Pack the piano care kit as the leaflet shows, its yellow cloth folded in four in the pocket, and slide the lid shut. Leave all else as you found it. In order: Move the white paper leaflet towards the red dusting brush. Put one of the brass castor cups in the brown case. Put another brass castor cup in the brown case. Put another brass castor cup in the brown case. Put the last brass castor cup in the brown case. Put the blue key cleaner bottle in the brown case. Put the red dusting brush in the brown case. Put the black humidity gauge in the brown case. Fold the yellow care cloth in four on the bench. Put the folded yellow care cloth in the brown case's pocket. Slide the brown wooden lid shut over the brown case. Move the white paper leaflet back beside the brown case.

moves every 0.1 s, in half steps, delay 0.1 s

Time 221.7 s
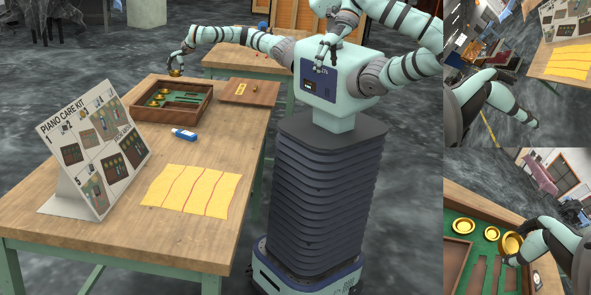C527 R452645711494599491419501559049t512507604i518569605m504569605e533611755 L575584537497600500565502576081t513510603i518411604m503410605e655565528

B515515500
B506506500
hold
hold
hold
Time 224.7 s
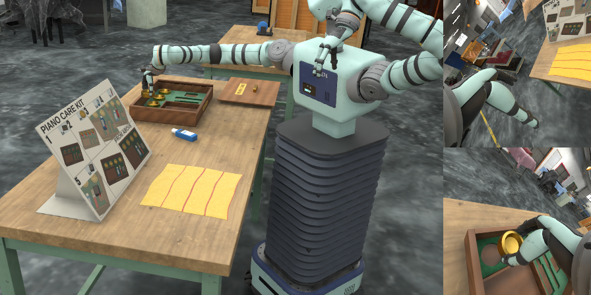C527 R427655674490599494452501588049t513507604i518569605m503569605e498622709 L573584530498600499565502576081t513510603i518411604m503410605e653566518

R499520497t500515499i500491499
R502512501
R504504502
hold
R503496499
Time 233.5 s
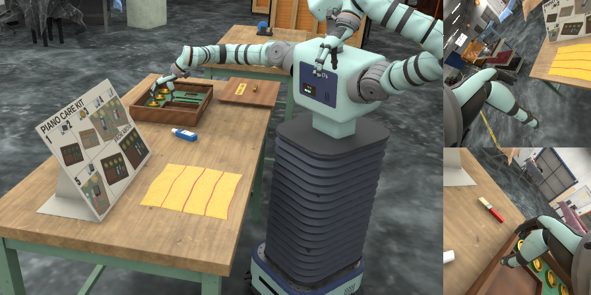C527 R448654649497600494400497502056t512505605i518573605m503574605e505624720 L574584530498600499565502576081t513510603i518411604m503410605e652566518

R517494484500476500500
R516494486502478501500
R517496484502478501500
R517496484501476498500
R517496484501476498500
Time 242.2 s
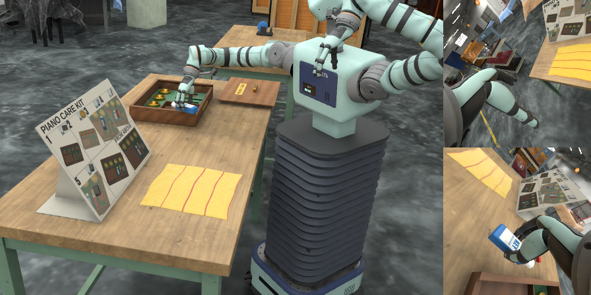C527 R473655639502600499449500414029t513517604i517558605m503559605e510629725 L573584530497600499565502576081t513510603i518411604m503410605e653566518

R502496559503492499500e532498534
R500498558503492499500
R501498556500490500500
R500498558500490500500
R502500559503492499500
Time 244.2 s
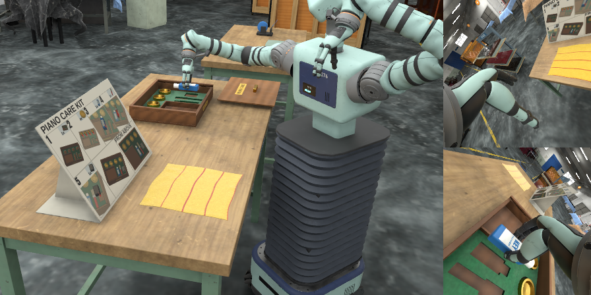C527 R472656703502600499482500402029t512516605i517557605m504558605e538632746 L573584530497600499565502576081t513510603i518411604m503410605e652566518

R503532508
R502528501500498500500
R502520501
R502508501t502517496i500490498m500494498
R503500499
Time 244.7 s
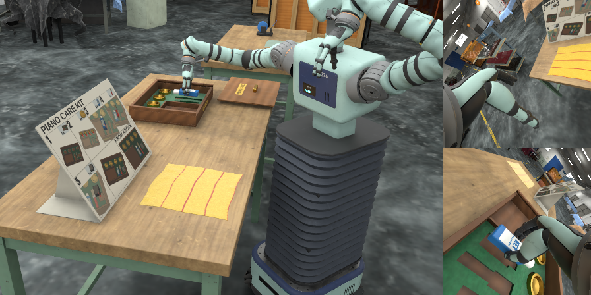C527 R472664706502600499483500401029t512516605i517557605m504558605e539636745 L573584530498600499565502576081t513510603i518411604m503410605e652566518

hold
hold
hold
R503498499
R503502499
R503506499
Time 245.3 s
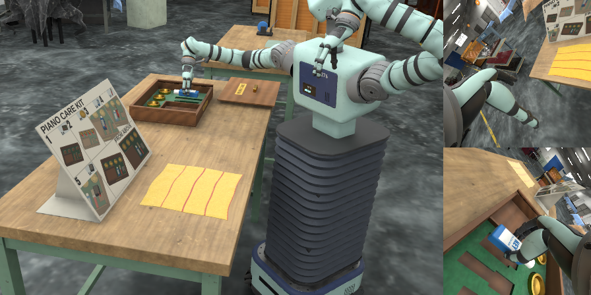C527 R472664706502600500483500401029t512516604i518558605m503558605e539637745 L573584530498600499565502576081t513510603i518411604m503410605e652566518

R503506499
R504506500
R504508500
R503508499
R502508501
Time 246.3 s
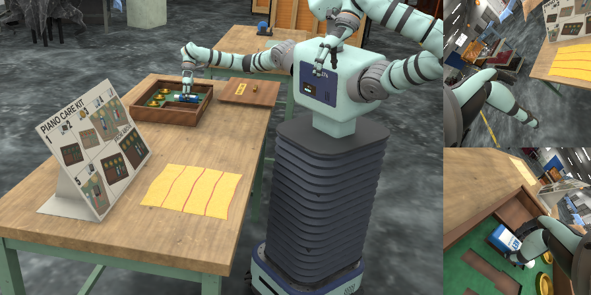C527 R472671706502600500483500401029t513516604i518558605m503558605e540641744 L573584530497600499565502576081t513510603i518411604m503410605e652566518

R503508499
R503508499
R503506499
R502506501
R502508501
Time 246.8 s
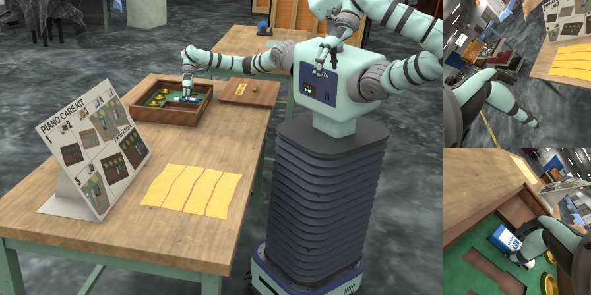C527 R472674706502600500483500401029t513516604i518558605m503558605e541643743 L573584530498600499565502576081t513510603i518411604m503410605e652566518

R504506500
R503496499
hold
hold
hold
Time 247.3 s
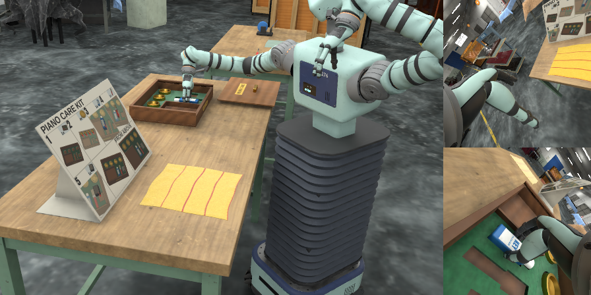C527 R472674706502600499483500401029t513516604i518557605m504558605e541644743 L573584530498600499565502576081t513510603i518411604m503410605e652566518

R503496499
hold
Rt501514497i500492498m500496499
Rt500505499i500497499m500498499
Rt500499500i500501500m500501500
Rt500499500
Rt500499500i500502500m500503500
Rt500499500i500503500m500504500
Rt500498500i500503500m500505500
Rt500498500m500506500
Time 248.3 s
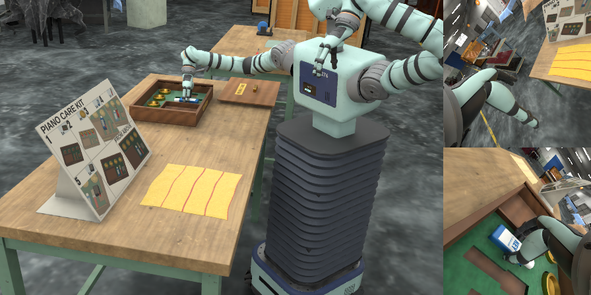C527 R472674706502600500483500401035t513512605i518561605m504559604e541643743 L573584531497600499565502576081t513510603i518411604m503410605e652566518

Rt500499500
Rt500501500m500507501
hold
Rm500508502
hold
Rm500508501
Rm500508501
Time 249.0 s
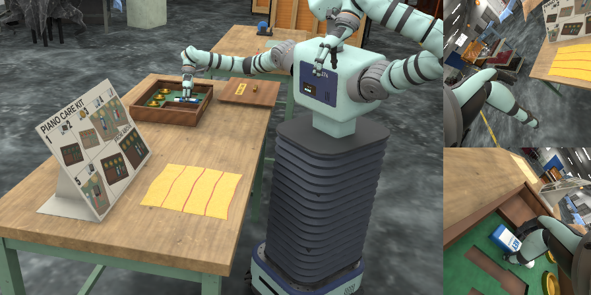C527 R472674706502600500483500401036t513513605i518562605m504560605e541643743 L573584531498600499565502576081t513510603i518411604m503410605e652566518

R502486496m500509501
R502472496
R503460499m500507501
R503450499i500502500m500499500
R503442499t500501500m500496499
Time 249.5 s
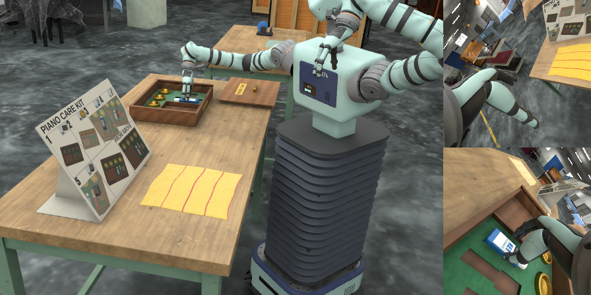C527 R472668706502600500483500401040t513513605i518562605m504569606e540640744 L573584530498600499565502576081t513510603i518411604m503410605e652566518

R502438496500502500500i500502500
R496448487500506500500t500501500
R488462478500512500500t500501500m500499500
R483478471500518500500
R480490465500520500500
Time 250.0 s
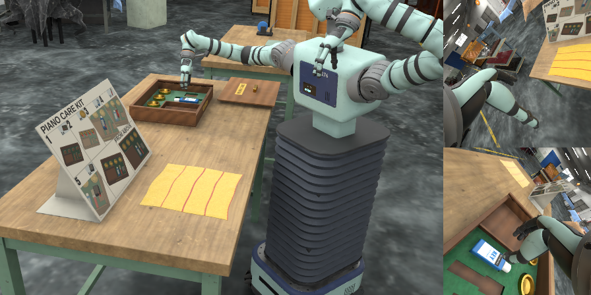C527 R470656702502600500476500403038t513514605i518564605m504565605e538632746 L573584530497600499565502576081t513510603i518411604m503410605e652566518

R478494464500522500500
R475496465499522502500
R478496464499522502500e481506488
R480494463499524502500
R478494464501524503500
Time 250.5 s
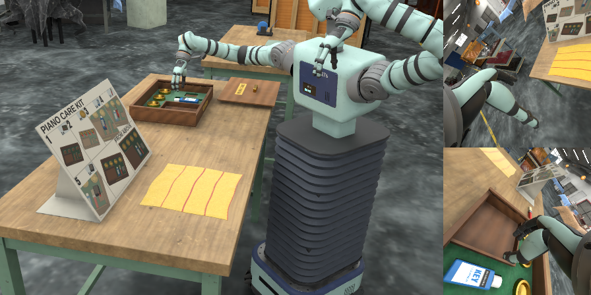C527 R462655691502600499454501411038t513514605i518564605m504564605e532631743 L573584530498600499565502576081t513510603i518411604m503410605e652566518

R475494465501522503500
R476496463499522502500
R478498464499524502500
R478498464499524502500
R478496464499522502500
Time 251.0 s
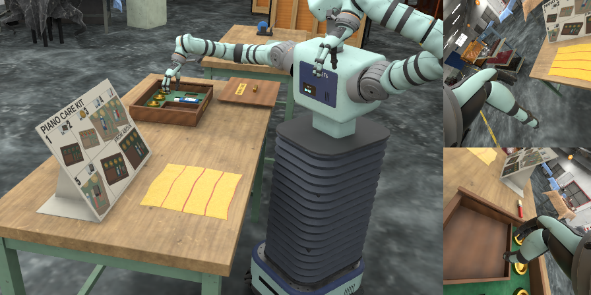C527 R454655680502600500436501423038t513514605i518564605m504564605e526627740 L573584530498600499565502576081t513510603i518411604m503410605e652566518

R476496463500522500500
R476496463500522500500
R476494463499524502500e471494477
R478494464499524502500
R480496463499522502500
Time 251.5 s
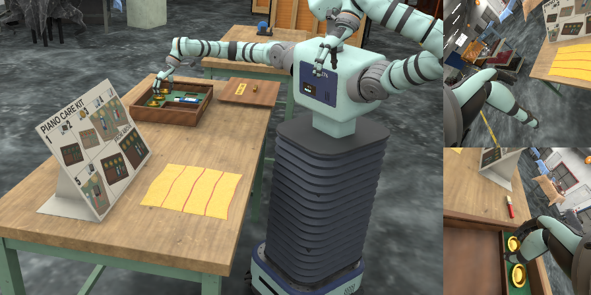C527 R447655671502600499422501438038t513514605i518564605m504564605e519624736 L573584530497600499565502576081t513510603i518411604m503410605e652566518

R479498462499522502500
R477496461500522500500
R475496461500522500500
R477494461499524502500
R480494463501524503500
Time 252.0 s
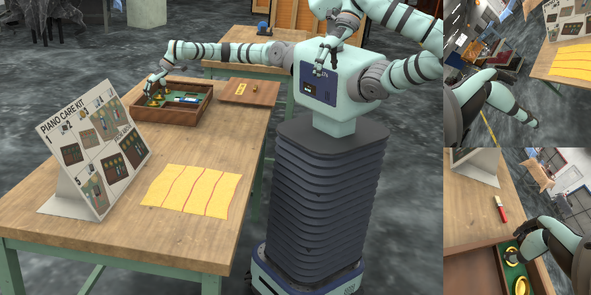C527 R439655659502600499409501458038t513514605i518564605m504564605e509624725 L573584530498600499565502576081t513510603i518411604m503410605e653565519

R480492465501522503500
R478494464499522502500
R476496463499522502500
R476496463500522500500
R478496464500522500500
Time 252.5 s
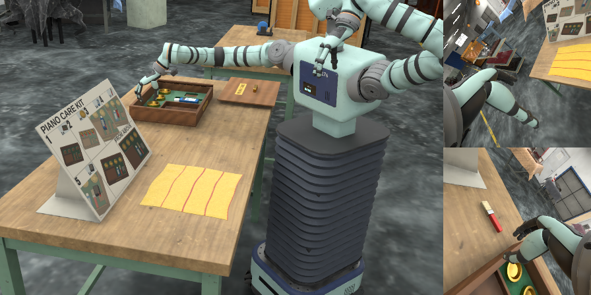C527 R432654649501600499403501477038t513514605i518564605m504564605e502626715 L573584530497600499565502576081t513510603i518411604m503410605e653565519

R478494464501522503500
R476492463501524503500
R476494463499524502500
R475496465499522502500
R477500466501520503500
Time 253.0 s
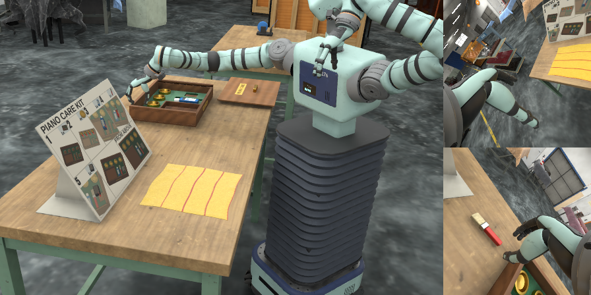C527 R425654639501600499400501499038t513514605i518564605m504564605e496628699 L573584530497600499565502576081t513510603i518411604m503410605e653565519

R477510466502516501500
R474524467500510500500
R475536469499504502500
R477544475
R483548485
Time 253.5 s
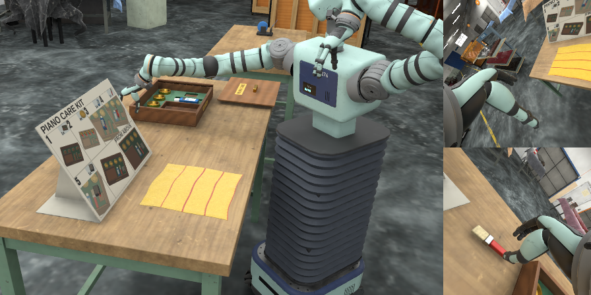C527 R417660630501600499400501510038t513514605i518564605m504564605e493629684 L573584530497600499565502576081t513510603i518411604m503410605e653565519

R493546492
R499538497
R502530501
R501516503
R502502501
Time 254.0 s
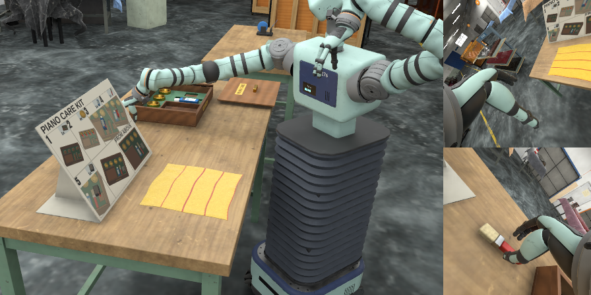C527 R415672628500600499400501509038t513514605i518564605m504564605e494633679 L574584530497600499565502576081t513510603i518411604m503410605e653565519

hold
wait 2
R502500501
R503502504
R503506504
R503508504
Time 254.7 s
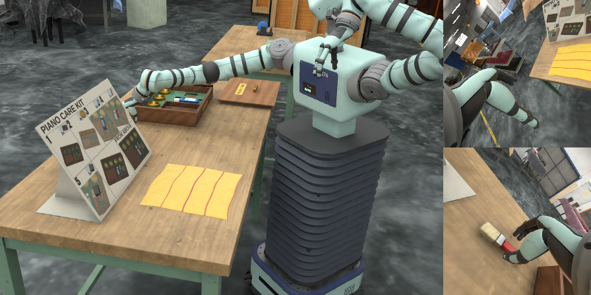C527 R415673628500600499400500509038t513514605i518564605m504564605e494633679 L573584530497600499565502576081t513510603i518411604m503410605e653565519

R503508504
R503508504
R504508504
R504506504
R503506504
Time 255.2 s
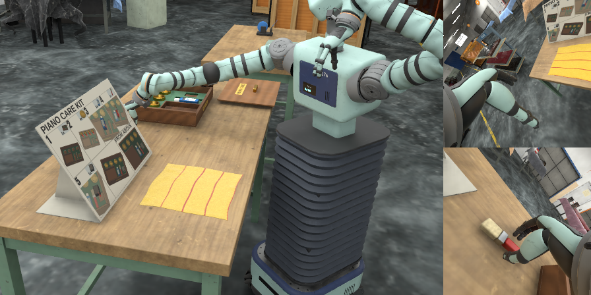C527 R415676629500600499400500509038t513514605i518564605m504564605e494635680 L573584530497600499565502576081t513510603i518411604m503410605e653565519

R503506504
R503506504
R501504503
hold
hold
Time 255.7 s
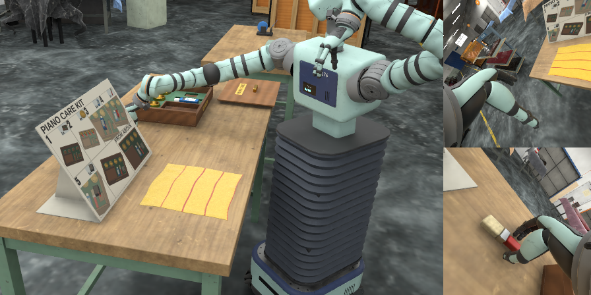C527 R415678629500600499400500509038t513514605i518564605m504564605e495636680 L573584530497600499565502576081t513510603i518411604m503410605e653565519

Rt500502500i500498500m500499500
Rt500505500i500495500m500495500
Ri500495500
R504498502t500505500i500495500m500495500
Rt500504500i500495500m500495500
Rt500504500i500495500m500495500
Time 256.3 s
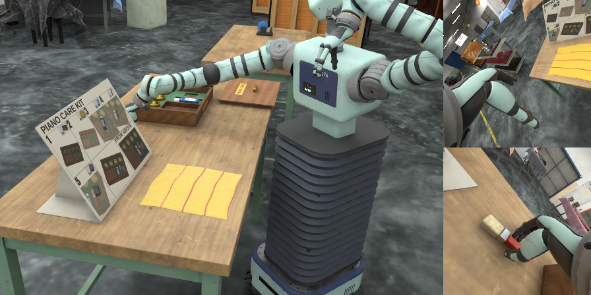C527 R415678629500600499400500509026t513519605i518558605m504559605e495636680 L573584530497600499565502576081t513510603i518411604m503410605e653565519

R502496501t500505500i500495500m500495500
Rt500505500i500495500m500495500
Rt500505500i500494500m500495500
Rt500505500i500494500m500495500
Rt499500500i500499500m500497500
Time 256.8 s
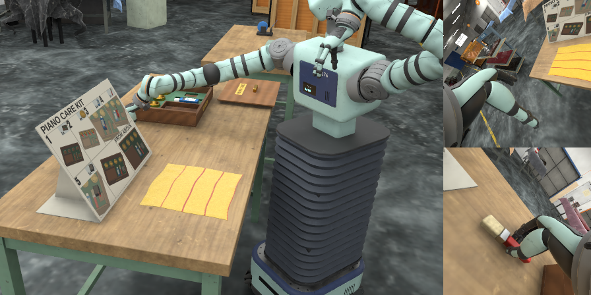C527 R415678629500600499400500509014t513525605i518551606m504551605e495636680 L573584530497600499565502576081t513510603i518411604m503410605e653565519

Rt500506498i500496498m500499499
Rt501512496i500493497m500498498
Rt501516495i499491497m500497498
hold
Rm500496499
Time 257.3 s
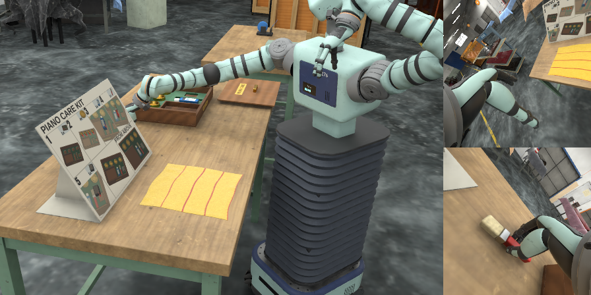C527 R415678629500600499400500509011t513526604i518550605m504551605e495636680 L573584530497600499565502576081t513510603i518411604m503410605e653565519

Ri500490497e505516491
R502496501m500495498e511536479
Re518544469
Re522542462
Re522538457
